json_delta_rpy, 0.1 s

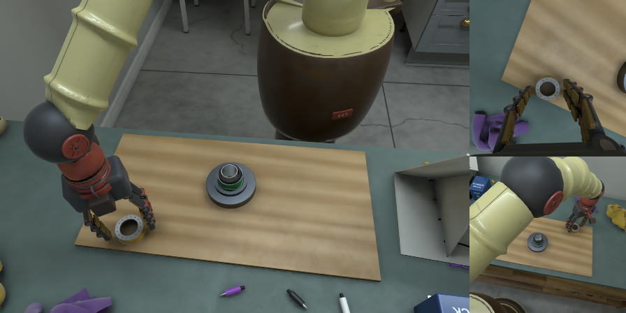R 455 -582 44, 0 0 -100, -18 98 0, 72. Camera 783 -405 633, -60 9 -80, 21 98 -5

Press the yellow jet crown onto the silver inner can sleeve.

{"arm": {"position": {"x": 0.2, "y": -0.1, "z": -1.7}, "rotation": {"roll": -0.1, "pitch": -0.1, "yaw": 0.0}, "grip": 0.35}}
